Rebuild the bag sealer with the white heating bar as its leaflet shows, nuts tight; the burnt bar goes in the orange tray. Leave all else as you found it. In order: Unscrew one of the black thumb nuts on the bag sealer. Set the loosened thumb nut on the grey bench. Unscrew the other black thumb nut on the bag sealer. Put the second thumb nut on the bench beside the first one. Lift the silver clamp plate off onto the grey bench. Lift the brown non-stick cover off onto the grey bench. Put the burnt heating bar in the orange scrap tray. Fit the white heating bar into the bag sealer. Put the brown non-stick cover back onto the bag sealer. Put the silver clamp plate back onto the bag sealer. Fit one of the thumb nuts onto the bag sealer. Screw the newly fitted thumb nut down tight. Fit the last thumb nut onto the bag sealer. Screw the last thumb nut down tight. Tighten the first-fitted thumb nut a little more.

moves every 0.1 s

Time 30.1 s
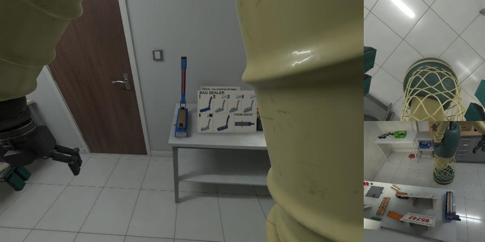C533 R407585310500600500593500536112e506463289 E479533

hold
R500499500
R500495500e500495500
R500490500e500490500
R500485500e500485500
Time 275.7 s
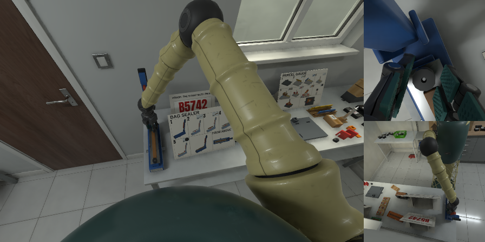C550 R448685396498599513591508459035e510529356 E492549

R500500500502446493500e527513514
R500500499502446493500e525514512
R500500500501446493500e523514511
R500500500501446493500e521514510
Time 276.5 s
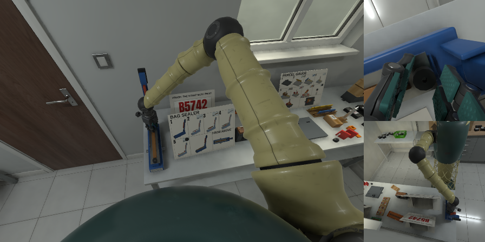C550 R448685396498599513535489593035e528540365 E492549

R500499500502448494500e513510505
R499500500501448493500e511510505
R500500500501449493500e510509504
R499501499501448493500e509509503
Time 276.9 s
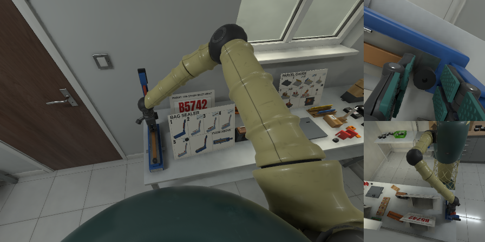C550 R448685396498599513467487594035e533545367 E492549

R500500499501455494500e508507502
R500499500501474497500
hold
hold
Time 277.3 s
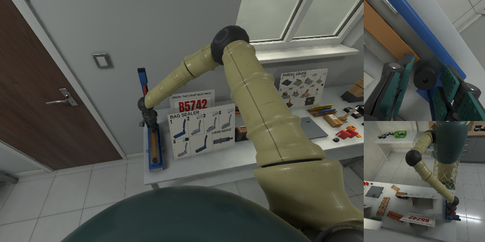C550 R448685396498599513431489571035e535546367 E492549

R500500500500500500485
hold
R500500500
R500500500500500500493
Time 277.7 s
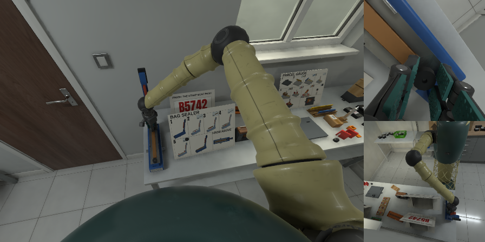C550 R448685396497599513431489571024e535546367 E492549

hold
hold
R500500500500522503500e489489496
R500500500499544506500e483485494
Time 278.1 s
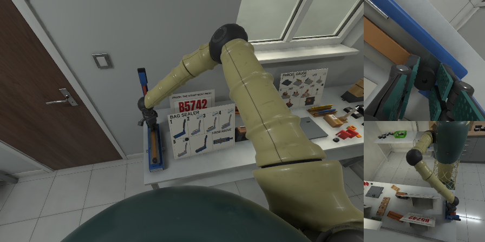C550 R447685396497599513441488580024e533545367 E492549

R500500500499552507500e485487495
R500500500499553507500e487489495
R500500500499552507500e486489495
R500500500499552506500e485488494
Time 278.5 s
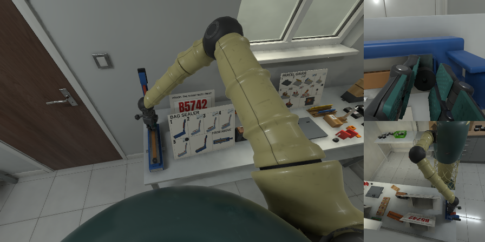C550 R447685396497599513525488596023e528540365 E492549

R500500500499552506500e483488493
R500500500499552507500e482487492
R500500500499553507500e481487491
R500499500499554507500e478487490
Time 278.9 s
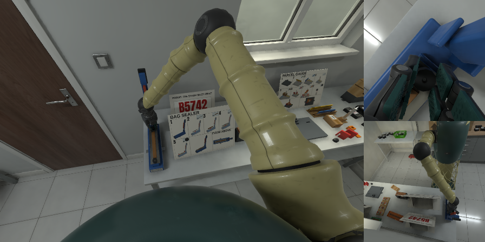C550 R448685396497599513587496549023e520535361 E492549

R500499500499554507500e477486488
R500499500499555507500e475486487
R500499499499555507500e474486486
R500499499499554508500
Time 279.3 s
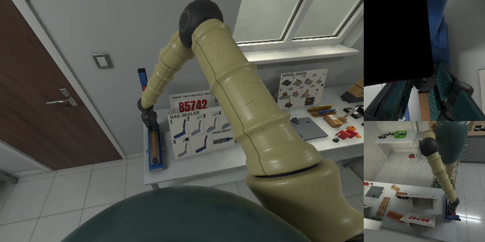C550 R448685396498599513595506469023e510529356 E492549

R500499499499554508500
R500499499499555507500
R500499499499555507500e472491483
R500499499500554507500e475493484
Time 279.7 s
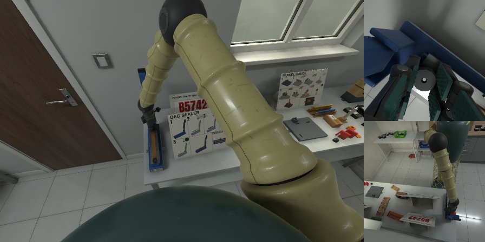C550 R448685396498599512540512409023e498525349 E492549

R500499500500540505500e480495487
R500499500500518503514
R500499500501504501512
hold
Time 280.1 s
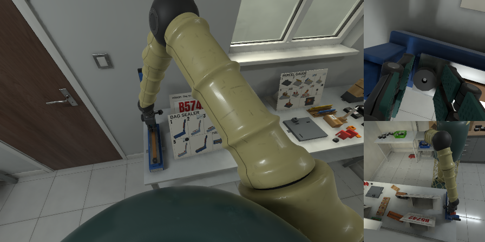C550 R448685396498599513515513402036e493524346 E492549

hold
hold
R500500499500485498500
R500499500501463495500
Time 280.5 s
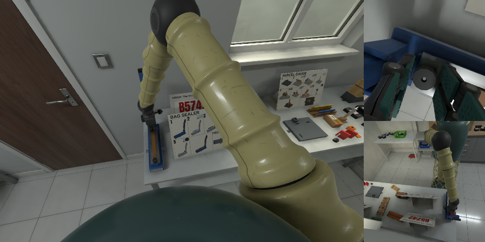C550 R448685396498599513524514404035e494524347 E492549

R500499500501450493500e526506516
R500500500501446493500
R501501500501446493500
R500501500501446493500e528511516
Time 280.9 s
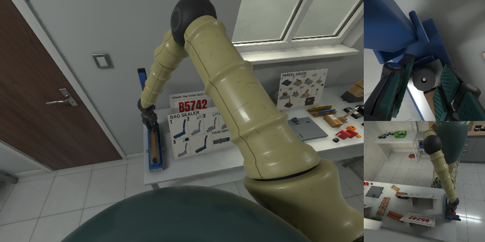C550 R448685396498599513591508459035e504527353 E492549

R499500499501446493500e530513516
R500500499501446493500e528513515
R501500500501446493500e526513513
R501500500501446493500e524514512
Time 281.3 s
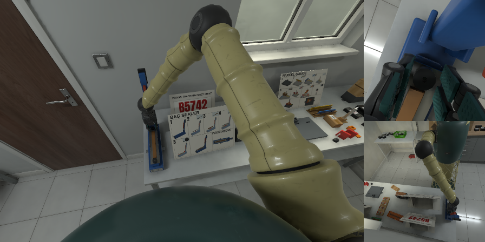C550 R448685396498599513592497539035e517533360 E492549

R500500500502447493500e522514510
R499500500502447494500e520513509
R500500500501448493500e518513508
R501500500501448493500e516512507
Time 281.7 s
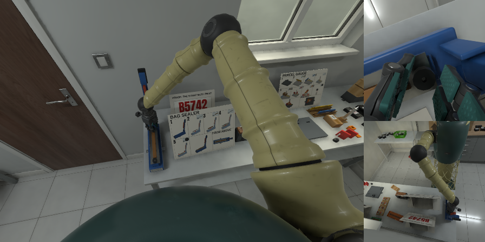C550 R448685396498599513536489593035e526538364 E492549

R500500499501448493500e514511506
R500500499501448493500e513510505
R500500499501449493500e512510505
R500500500501448494500e512510504
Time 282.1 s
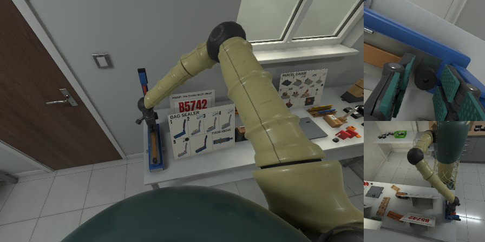C550 R448685396498599513459488590035e532543366 E492549

R500500501501455495500e509508503
R499501499501474497500e504505502
hold
R500500500
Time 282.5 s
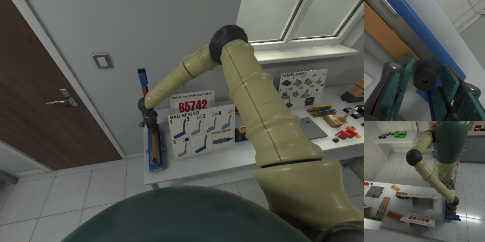C550 R448685396497599513431489571035e534545367 E492549

R500500500500500500485
hold
hold
R500500500500500500493
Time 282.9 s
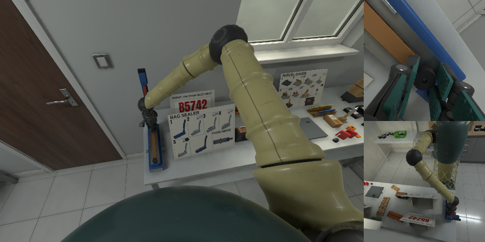C550 R448685396497599513431489571024e534545367 E492549

hold
hold
R500500500499522503500e481483493
R501499500499544506500e474477490
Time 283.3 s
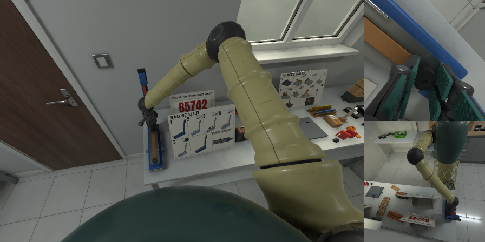C550 R447686396497599512448488585024e531543366 E492549

R500499499499552506500e478482491
R500499499499553506500e481486491
R500499499499554507500e480486491
R500499499499554507500e479486491
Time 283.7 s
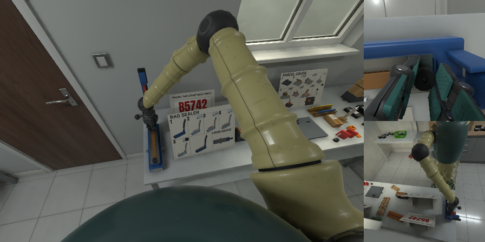C550 R447685396497599513526489596023e523536362 E492549

R500499500499551506500e481488492
R500499500499547506500e486491493
R500499500499546506500e486491492
R500499499499549506500e480489489
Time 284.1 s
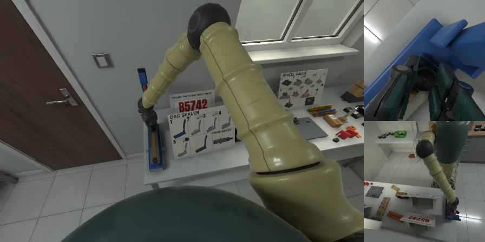C550 R447685396497599513584495554023e515532359 E492549

R500499499499553507500e475487487
R500499499499554507500e473487486
R500499500499554507500e473489485
R500499500499555507500
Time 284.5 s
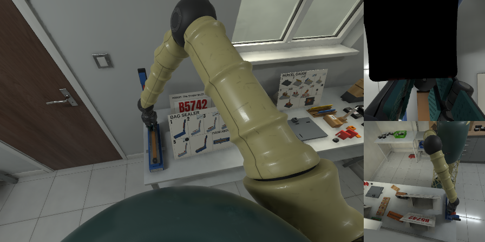C550 R448685396498599513599504486023e505527353 E492549

R500499500499555508500
R500499499499555508500
R500499499500555507500e474493484
R501499499500554507500e475495484
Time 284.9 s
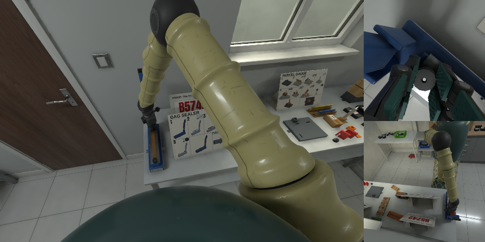C550 R448685396498599513546512412023e493525346 E492549

R501499500500545506500
R501499500500525503500
R501499500500508501515
R501499500500500501513
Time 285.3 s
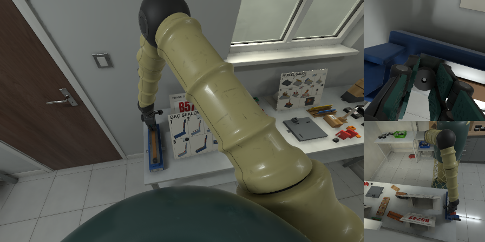C550 R448685396498599513515513402030e488523343 E492549

hold
hold
R499500499501492498500
R499500499501471496500
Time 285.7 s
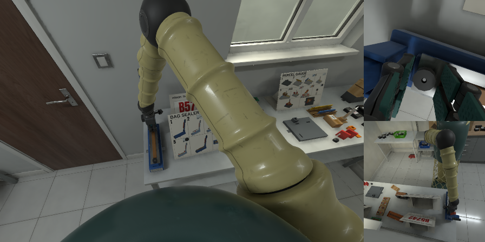C550 R448685396498599513526514404036e488523343 E492549

R500500499501453494500
R501500501501446493500e526504517
R501500501501445493500e528506518
R500500501501446493500e528507517
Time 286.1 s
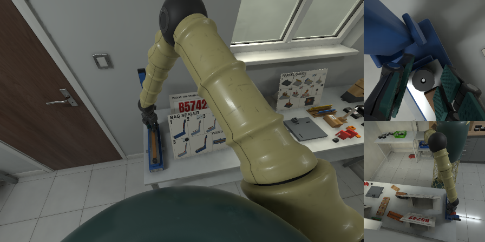C550 R448685396497599513588508453036e498525349 E492549

R499500499502445493500e528509516
R499500499502445493500e528510516
R500500500501446493500e528512515
R500500500501447493500e527513514
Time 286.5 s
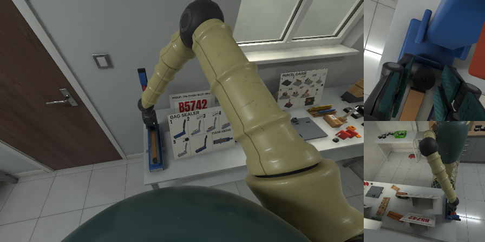C550 R448685396497599513594498533036e510529356 E492549

R500500500501446493500e527513513
R500500499501446493500e524513512
R500500499502446493500e523514511
R500500500502447493500e521514510
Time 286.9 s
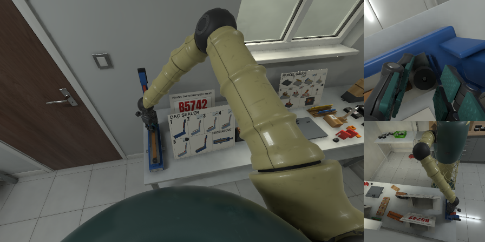C550 R448685396498599513540489591036e521535361 E492549

R500500500501454494500
R499500500500474497500
hold
hold
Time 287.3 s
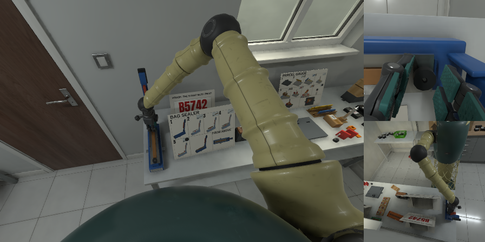C550 R448685396497599513507488599036e526538364 E492549

R500500500501501500480
hold
R500499500500500500500
hold
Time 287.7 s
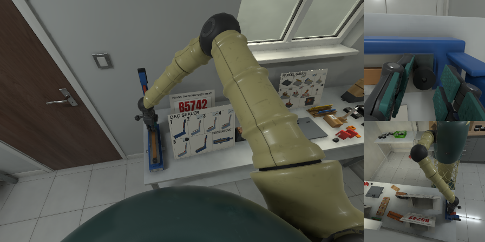C550 R448685396497599513508487599036e525538363 E492549

hold
hold
hold
R500500500
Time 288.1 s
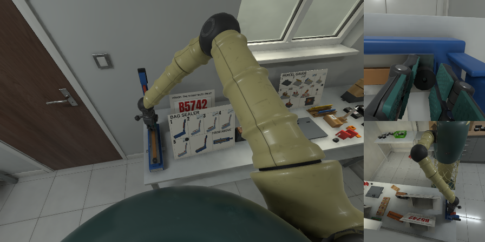C550 R448685396497599513508487599024e525538363 E492549

hold
hold
R500500500499518502500
R500500500499536505500e489492495
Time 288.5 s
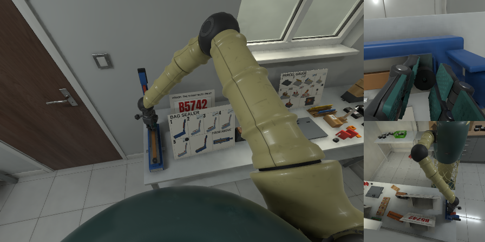C550 R448685396498599513526488596024e524537363 E492549

R500500500499543506490e486490494
R500500500499543505500e484489493
R500500500499543505500e482489491
R500500500499543506500e482489490
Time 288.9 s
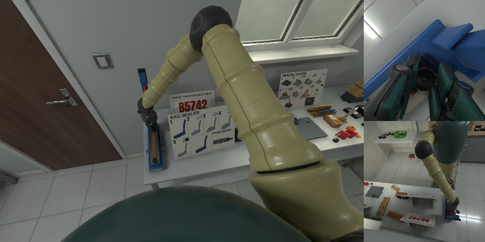C550 R448685396498599513579494562023e517533360 E492549

R500500499499543506500e481489490
R500500499499541505500e481490490
R500499499500528504500e487493493
R500499499500515503500e494496496
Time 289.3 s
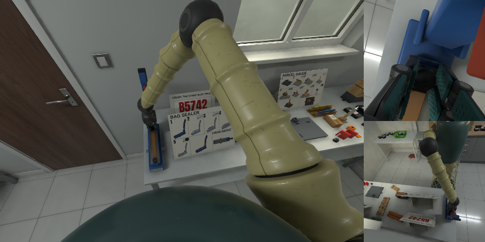C550 R448685396498599514598499518023e510529356 E492549

R501499500500510502500
R500500500500498500500
hold
hold
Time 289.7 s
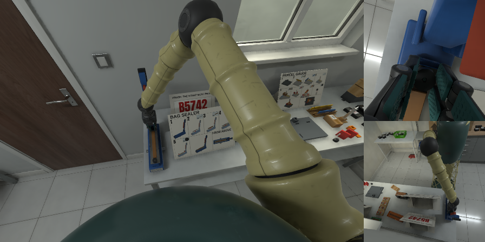C550 R448685396498599513598500517023e509529356 E492549

hold
hold
R500500500500500500514
R500500500500500500513
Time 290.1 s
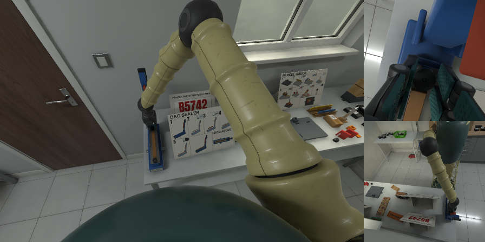C550 R448685396498599513598500517035e509529356 E492549

hold
hold
hold
R500499500
R500498501501495500500
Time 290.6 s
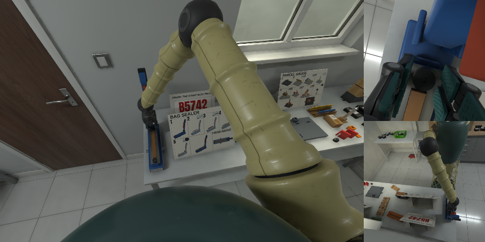C550 R448685396498599514598500518036e509529356 E492549

R500499501501478497500e513505507
R500500500501461495500e522511512
R501501500501453494500e524512512
R501500500501452494500e522512510
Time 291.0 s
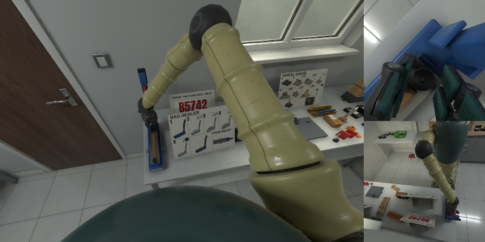C550 R448685396497599514572493569036e517532359 E492549

R500499500501452493500e521512509
R499500499501456494500e517512508
R500500500501474497500e510506505
hold
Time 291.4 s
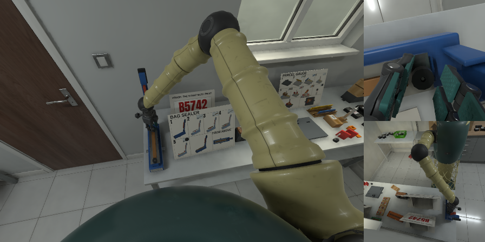C550 R448685396497599514529488595036e524537363 E492549

hold
R500500499500500500480
R500500500
hold
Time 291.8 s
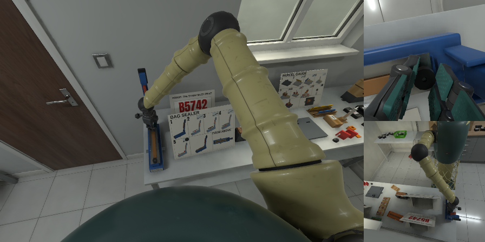C550 R448685396497599513528488595023e524537363 E492549

hold
hold
hold
R500500501500510501490
R500500501500520502500
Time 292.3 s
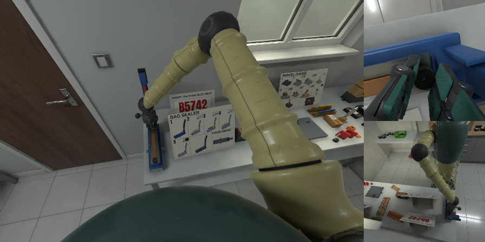C550 R448685396497599513534489594023e523536363 E492549

R500500501500525503500
R500500501500524503500e491494496
R500500500500492499500
hold
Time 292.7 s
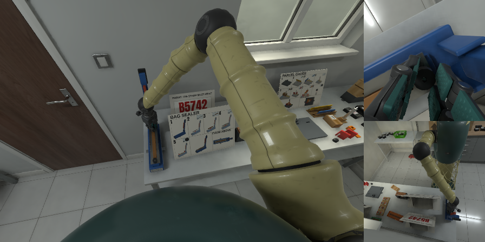C549 R448685396497599513549490587023e522536362 E492549

R500500500
hold
hold
R500500500501499500515
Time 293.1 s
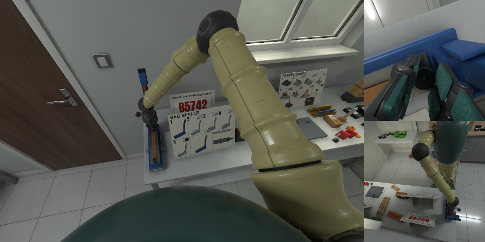C550 R448685396497599513544490589022e523536362 E492549

R500500500501499500513
hold
hold
R499496499
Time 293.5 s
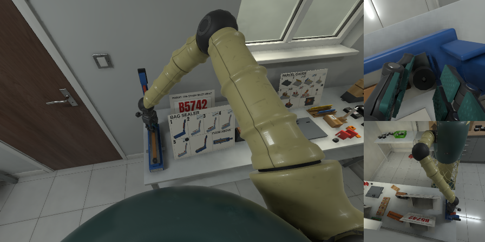C550 R448685396497599513543489590036e522536362 E492549

R500488499
R500482495500499499500
R498482489500497499500
R494486479499494499500
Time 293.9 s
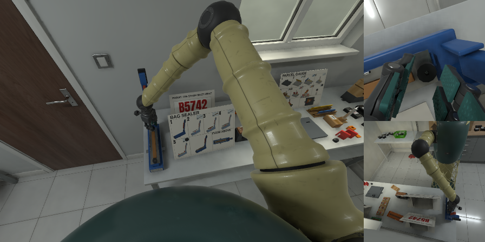C550 R447680394497599513542489590036e522530360 E492549

R491490467499489498500e495487494
R491494458499483497500e492489493
R492495455499478497500e492489493
R496496457499474497500e497492495
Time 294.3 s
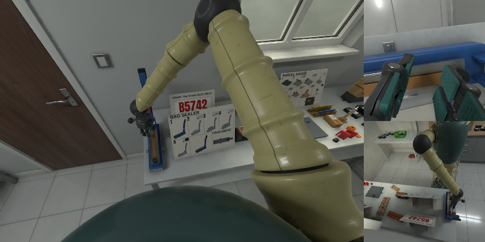C550 R444675377498599512518489598036e519524357 E492549

R502495462498470497500
R508496466498467496500
R513497470498467496500e513497503
R514498471497466497505
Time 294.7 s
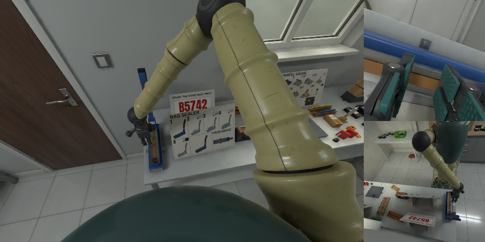C550 R446674363498600509476491597036e522521356 E492549

R514499472497465497500
R515501472497466497500e513502504
R513502471497466498497e512504504
R512503471497466498500e509504503
